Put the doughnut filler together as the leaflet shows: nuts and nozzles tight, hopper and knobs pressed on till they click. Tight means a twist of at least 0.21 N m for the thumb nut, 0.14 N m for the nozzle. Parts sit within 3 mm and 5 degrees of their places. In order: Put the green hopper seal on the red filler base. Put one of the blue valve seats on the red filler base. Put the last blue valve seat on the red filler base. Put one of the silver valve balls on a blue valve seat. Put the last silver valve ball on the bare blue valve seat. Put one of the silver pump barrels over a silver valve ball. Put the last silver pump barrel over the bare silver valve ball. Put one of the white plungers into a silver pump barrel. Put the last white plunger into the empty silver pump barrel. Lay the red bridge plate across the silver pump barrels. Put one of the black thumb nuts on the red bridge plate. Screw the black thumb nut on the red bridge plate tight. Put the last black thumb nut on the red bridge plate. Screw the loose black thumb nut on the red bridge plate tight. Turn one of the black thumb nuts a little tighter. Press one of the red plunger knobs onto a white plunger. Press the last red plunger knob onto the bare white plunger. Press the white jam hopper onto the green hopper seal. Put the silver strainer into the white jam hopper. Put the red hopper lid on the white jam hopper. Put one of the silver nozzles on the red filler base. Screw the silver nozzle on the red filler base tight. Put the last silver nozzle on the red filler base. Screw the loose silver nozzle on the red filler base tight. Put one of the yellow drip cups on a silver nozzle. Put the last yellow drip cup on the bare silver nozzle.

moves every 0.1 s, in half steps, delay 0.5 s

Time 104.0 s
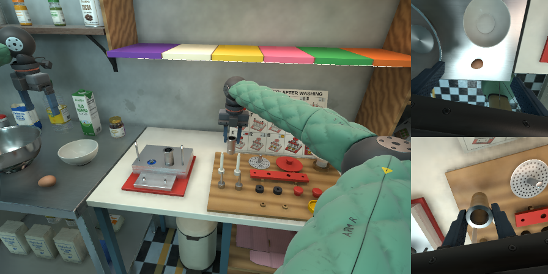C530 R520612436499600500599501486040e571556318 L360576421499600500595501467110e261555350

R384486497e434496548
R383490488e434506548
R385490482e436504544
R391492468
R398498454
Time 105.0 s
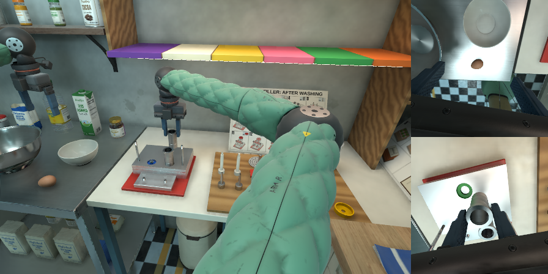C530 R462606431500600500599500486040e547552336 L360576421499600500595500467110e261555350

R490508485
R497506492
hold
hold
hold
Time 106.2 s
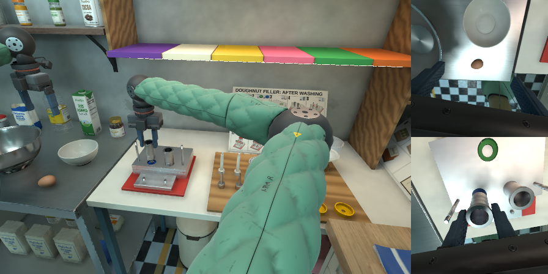C530 R447610419500600500599500486040e545554338 L360576421499600500595500467110e261555350

R501504497
hold
R501498497
hold
hold
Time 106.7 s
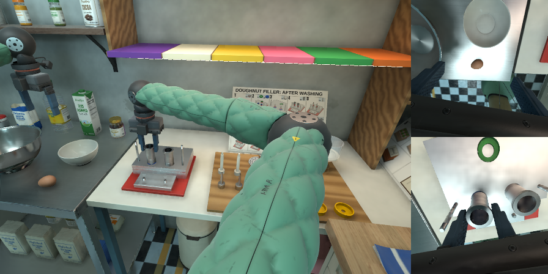C530 R447614419500600500599500486040e545556338 L360576421499600500595500467110e261555350

R501496497
R501498497
R501500497
R502502499500500500514
R502502499500500500509
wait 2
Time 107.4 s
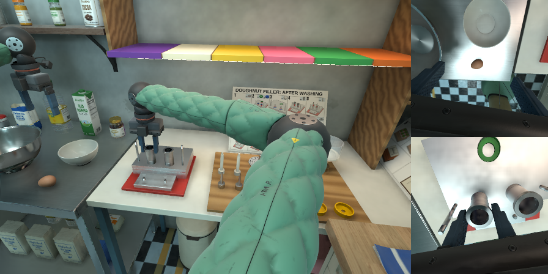C530 R447615419500600500599500486040e545557338 L360576421499600500595500467110e261555350

hold
hold
R502486496
R502472496e489486505
R508454497e492480503 Le505506508
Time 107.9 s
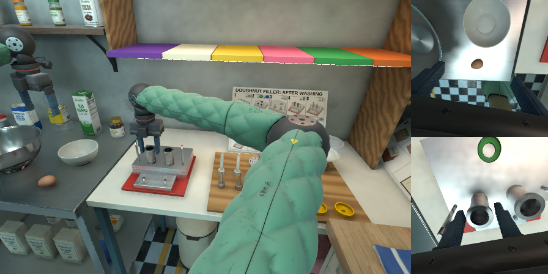C530 R447616419500600500599500486049e545557338 L360576421499600500595500467110e261555350

R519444497500500500497e498482501
R547440495500500500507e518480488
R576454491500500500490e535488477
R597462491500500500495e549494466
R608468494500500500489e555492459
R610482493
R608486494500502500488
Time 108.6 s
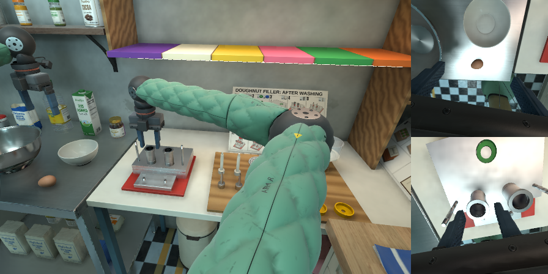C530 R450607419500600500599500486049e548551336 L360576421499600500595500467110e261554351

R610494493
R612500492e544508462
R610508493
R607512495
R594520494
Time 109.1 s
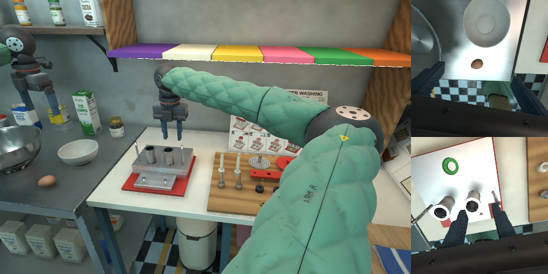C530 R475600418500600500599500486031e564549324 L360576421499600500595501467110e261555351

R582524494
R562528496e515520486
R544530495e507514493
R524526496
R512522497
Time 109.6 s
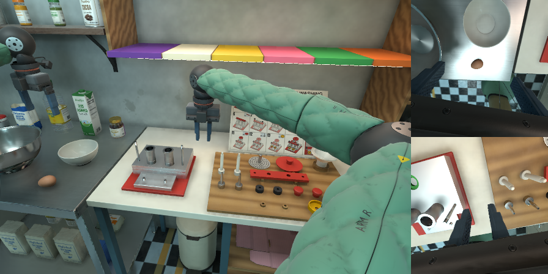C530 R502602417500600500599500485029e577552312 L360576421499600500595500467110e261555350

R503510498
R502502496
hold
hold
R501510497
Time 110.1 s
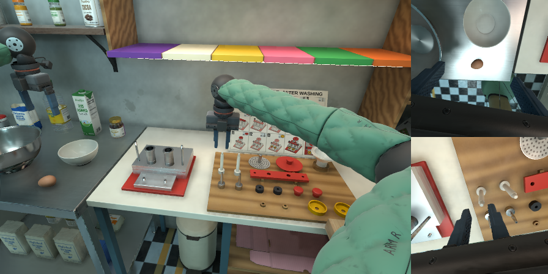C530 R515609417500600500599500485029e581555308 L360576421499600500595500467110e261555350

R503526498
R503542498
R503546498
R502540496
R502526496
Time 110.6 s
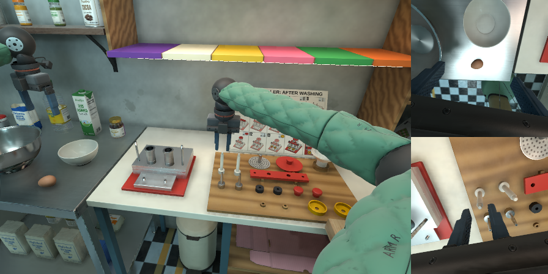C530 R515611417500600500599500485029e581556307 L360576421499600500595500467110e261555350

R501512497
hold
hold
R501496497500498500478
hold
